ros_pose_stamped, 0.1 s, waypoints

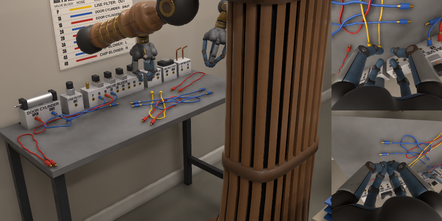R 515 -380 147, 10 30 -95, 68 68 29, 2, tips 0 -11 180, 10 0 181, 0 11 181, -10 0 181. L 693 -98 111, 10 -6 -99, -18 98 -8, 33, tips 0 26 179, 26 0 179, 0 -26 179, -27 0 179. Base. Camera -836 1109 766, 69 -60 -40, -67 -74 -4
right_pose: {position: {x: 0.5150, y: -0.3796, z: 0.1470}, orientation: {x: -0.368, y: -0.916, z: -0.160, w: 0.011}}
right_gripper: {position: 0.0017}
right_thumb: {thumb_x: 0.0000, thumb_y: -0.0105, thumb_z: 0.1803}
right_index: {index_x: 0.0103, index_y: 0.0001, index_z: 0.1807}
right_middle: {middle_x: 0.0000, middle_y: 0.0107, middle_z: 0.1810}
right_ring: {ring_x: -0.0103, ring_y: 0.0001, ring_z: 0.1807}
left_pose: {position: {x: 0.6934, y: -0.0981, z: 0.1115}, orientation: {x: -0.093, y: 0.994, z: -0.035, w: 0.045}}
left_gripper: {position: 0.0333}
left_thumb: {thumb_x: 0.0000, thumb_y: 0.0264, thumb_z: 0.1791}
left_index: {index_x: 0.0261, index_y: 0.0001, index_z: 0.1790}
left_middle: {middle_x: -0.0002, middle_y: -0.0265, middle_z: 0.1789}
left_ring: {ring_x: -0.0267, ring_y: 0.0001, ring_z: 0.1789}
base: {forward: 0.0000, left: 0.0000, turn_left: 0.000}

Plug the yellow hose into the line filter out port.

right_pose: {position: {x: 0.5151, y: -0.3795, z: 0.1473}, orientation: {x: -0.368, y: -0.916, z: -0.158, w: 0.011}}
right_gripper: {position: 0.0000}
right_thumb: {thumb_x: 0.0000, thumb_y: 0.0199, thumb_z: 0.1580}
right_index: {index_x: -0.0330, index_y: 0.0001, index_z: 0.1455}
right_middle: {middle_x: 0.0000, middle_y: -0.0334, middle_z: 0.1452}
right_ring: {ring_x: 0.0330, ring_y: 0.0001, ring_z: 0.1455}
left_pose: {position: {x: 0.6969, y: -0.1351, z: 0.1079}, orientation: {x: -0.058, y: 0.996, z: -0.046, w: 0.051}}
left_thumb: {thumb_x: 0.0000, thumb_y: 0.0265, thumb_z: 0.1787}
left_index: {index_x: 0.0260, index_y: 0.0002, index_z: 0.1790}
left_middle: {middle_x: 0.0000, middle_y: -0.0268, middle_z: 0.1788}
left_ring: {ring_x: -0.0272, ring_y: 0.0000, ring_z: 0.1792}
base: {forward: 0.0002, left: 0.0001, turn_left: -0.001}
